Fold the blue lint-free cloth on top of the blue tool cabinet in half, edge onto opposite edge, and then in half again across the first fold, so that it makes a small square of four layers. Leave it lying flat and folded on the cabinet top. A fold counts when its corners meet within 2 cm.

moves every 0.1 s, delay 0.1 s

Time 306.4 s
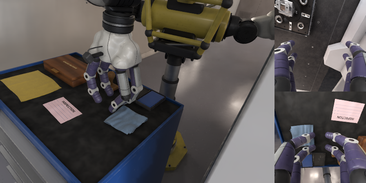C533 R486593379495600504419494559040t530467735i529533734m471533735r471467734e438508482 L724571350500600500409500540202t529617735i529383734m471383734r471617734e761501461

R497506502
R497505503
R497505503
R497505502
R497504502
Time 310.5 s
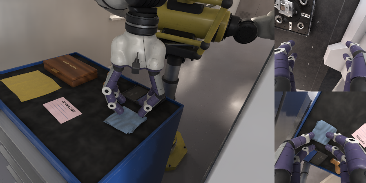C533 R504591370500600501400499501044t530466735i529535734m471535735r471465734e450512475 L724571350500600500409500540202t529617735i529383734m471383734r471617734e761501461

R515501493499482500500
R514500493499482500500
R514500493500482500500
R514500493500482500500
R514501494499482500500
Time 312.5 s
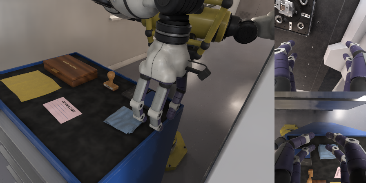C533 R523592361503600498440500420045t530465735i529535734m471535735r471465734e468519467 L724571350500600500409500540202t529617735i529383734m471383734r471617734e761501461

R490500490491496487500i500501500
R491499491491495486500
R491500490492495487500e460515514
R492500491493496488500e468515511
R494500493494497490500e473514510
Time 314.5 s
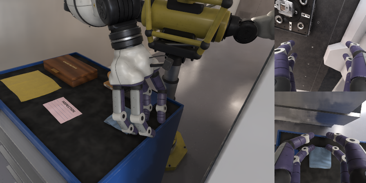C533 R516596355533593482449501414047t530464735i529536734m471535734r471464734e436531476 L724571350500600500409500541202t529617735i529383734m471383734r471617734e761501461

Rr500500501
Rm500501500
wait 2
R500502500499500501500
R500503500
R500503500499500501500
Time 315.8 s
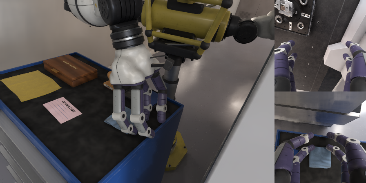C533 R516596356531593481449500414052t530461735i529539735m471538734r471463734e436531476 L724571350500600500409500540202t529617735i529383734m471383734r471617734e761501461

Rt500498500i500502500r500492501
hold
Rt500497500i500503500m500503500r500491501
Rr500492502
Ri500502500r500492502
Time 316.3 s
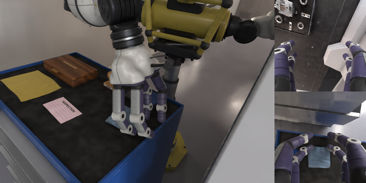C533 R516596356531593481449500414059t530458735i529542735m471542734r471457734e436531476 L724571350500600500409500540202t529617735i529383734m471383734r471617734e761501461

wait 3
R501502500r500496502
R501499500
R501495500
R503489498r500499500
R506485496499500500500r500502499
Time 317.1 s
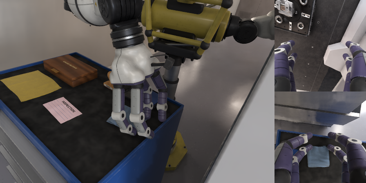C533 R516595356531593481450500414061t530457735i529544735m471543734r471452736e436530476 L724571350500600500409500540202t529617735i529383734m471383734r471617734e761501461

R511486491r500504499e515490494
R515490488r500504499
R511496491
R505498497
hold
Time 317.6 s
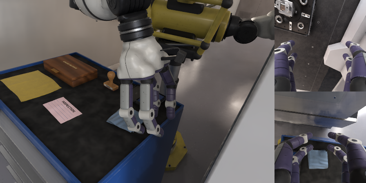C533 R522589352532593481450500413061t530457735i529544735m471543734r471456735e444527473 L724571350500600500409500540202t529617735i529383734m471383734r471617734e761501461

hold
R498500502499494502500t500506500i500494500m500494500r500506500
R497501504498488505500t500512500i500488500m500488500r500512500
R496501505498485506500t500512500i500488500r500512500
R496500506499484507500t500501500i500499500m500499500r500502500
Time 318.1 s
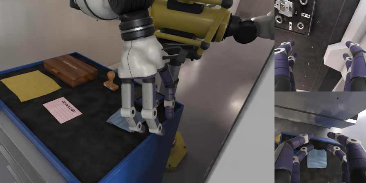C533 R521589353530594482457496410051t530462735i529539735m471539734r471461735e444527473 L724571350500600500409500540202t529617735i529383734m471383734r471617734e761501461

R496500506499484507500t500507498i500490497m500491498r500510497
R497501506499484508500t500503500i500496500m500496500r500505500e508494498
R496501507499484508500t500510498i500487497m500488497r500513497e507492499
R496500506499484508500t500516494i500478492m500478492r500522492e507494499
R496500507499484507500t500503499i500496499m500496499r500504499e505495499
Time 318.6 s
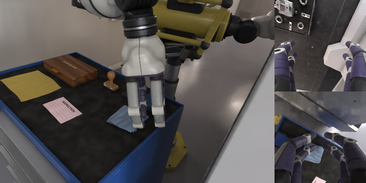C533 R518589356523596486488489401030t530472734i529527734m471528734r471473734e447525472 L724571350500600500409500540202t529617735i529383734m471383734r471617734e761501461

R497501507499484507500t500494502i500508503m500507503r500492503
R496500507498484507500
R496501507499484508500m500508503
R495500506499484508500
R497500506499484507500
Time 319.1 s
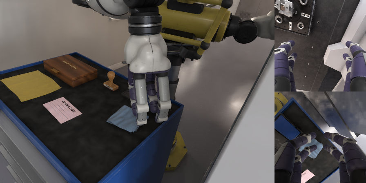C533 R515590360514598488520485403031t530472734i529528734m471528734r471472734e447523472 L724571350500600500409500540202t529617735i529383734m471383734r471617734e761501461

R496500507499484507500e500494502
R496501507499484507500e500493502
R497501507499483508500e500494502
R497501507499484508500e499496502
R497500507499484507500e498494503
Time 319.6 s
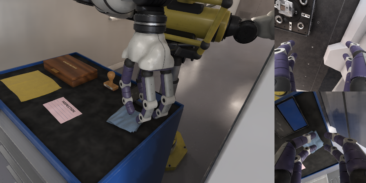C533 R513590363504599487551487415032t530471734i529528734m471528734r471472734e447520473 L724571350500600500409500540202t529617735i529383734m471383734r471617734e761501461

R496500507499484507500
R496500507499484507500
R496501508499484507500
R496501508498484507500
R496501507499484507500
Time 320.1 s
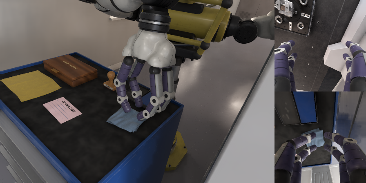C533 R510590367495599483576493436032t530471734i529528734m471528734r471472734e444518475 L724571350500600500409500540202t529617735i529383734m471383734r471617734e761501461

R496500507499484507500
R496501507499484507500e493493506
R496501506499487506500
R497500505500490504500
hold
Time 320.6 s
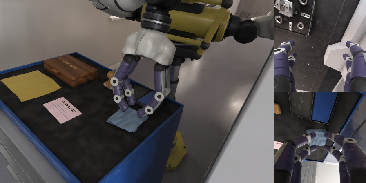C533 R507591370489597477592501461032t530471734i529528734m471528734r471472734e439515478 L724571350500600500409500540202t529617735i529383734m471383734r471617734e761501461

hold
hold
R503502503501494503500t500503500i500497500m500497500r500503500
R505505504502489506500t500505499i500492498m500492498r500508498
R505507504502492505500t500503500i500497500m500497500r500503500
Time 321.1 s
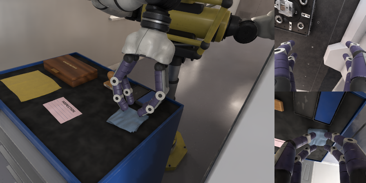C533 R507591371488597477595504468031t530472734i529528734m471528734r471472734e439515479 L724571350500600500409500540202t529617735i529383734m471383734r471617734e761501461

R503508502t500507498i500490497m500489497r500510497
R500508501t500499501i500502501m500502501r500498501
R499507500t500499501
R499506499i500505502
R500505499
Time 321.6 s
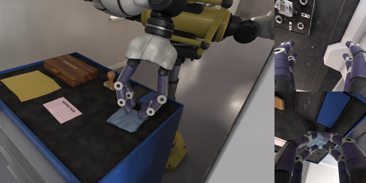C533 R508595372485596477596509475022t530476734i529523733m471523734r471477734e440516478 L724571350500600500409500541202t529617735i529383734m471383734r471617734e761501461

R499504499
R499503499
R500503500
R500502500
hold
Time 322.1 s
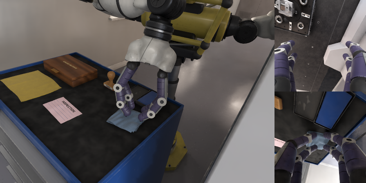C533 R508596372485596477596509475024t530475735i529524734m471525734r471475734e440518477 L724571350500600500409500540202t529617735i529383734m471383734r471617734e761501461

hold
Ri500502501
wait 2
R499501500499500498500
R498500500498500496500e490501505
Ri500503501
R499501500i500502501
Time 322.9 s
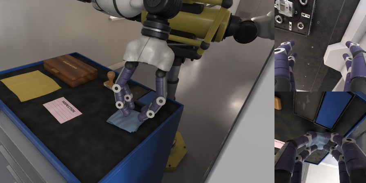C533 R508596372488596476596505474025t530475735i529525735m471525734r471475734e438518478 L724571350500600500409500540202t529617735i529383734m471383734r471617734e761501461

R500503499
R500504499
hold
Rt500497500i500506501m500504500r500496500
Ri500507502
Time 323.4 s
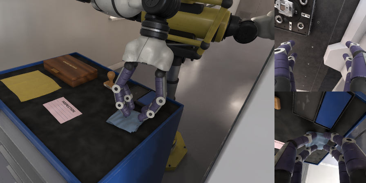C533 R508596372489597476597504474024t530475735i529525734m471525734r471475734e437518479 L724571350500600500409500540202t529617735i529383734m471383734r471617734e761501461

Rt500497500m500503500
Ri500508502
R500503500
hold
Ri500508503
Ri500509503
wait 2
Rt500498500i500512504m500502500r500499500
hold
Rt500497500i500514504m500503500r500497500
Ri500515503
Ri500515503
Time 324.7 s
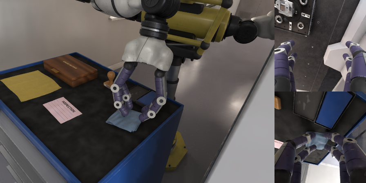C533 R508596372489597476597505475033t530470735i529528734m471530734r471470734e437518479 L724571350500600500409500540202t529617735i529383734m471383734r471617734e761501461

hold
Ri500512503
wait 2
R501499500i500510503
R501494500t500499500i500511503m500501500r500499500
R502485501
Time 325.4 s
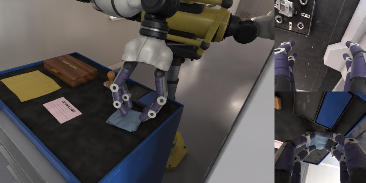C533 R508596372489597476597504475042t530469735i529536735m471531734r471468734e437518479 L724571350500600500409500540202t529617735i529383734m471383734r471617734e761501461

R504477504t500496500i500499499m500504500r500496500
R510469512i500494498e504480505
R517468520t500494500i500496497m500506500r500494500e504477506
R522471526e503480506
R525477529t500495500i500502499m500505500r500495500e503484505
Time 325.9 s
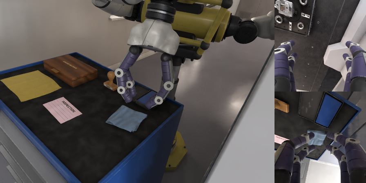C533 R512584377489596476597505474049t530464735i529538735m471536734r471464734e438511481 L724571350500600500409500541202t529617735i529383734m471383734r471617734e761501461

R522485526e504487504
R516491520
R508497511i500501500
R503499503
R500500499
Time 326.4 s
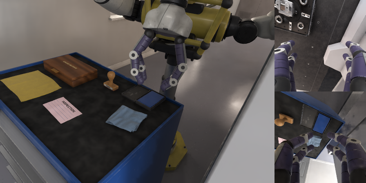C533 R521576389488596475597505474056t530459735i529540734m471540735r471459734e439504483 L724571350500600500409500540202t529617735i529383734m471383734r471617734e761501461

hold
R499499501t500494500i500506500m500506500r500494500
R494492506t500483500i500517500m500517500r500483500
R487483511
R480474516i500512500m500512500
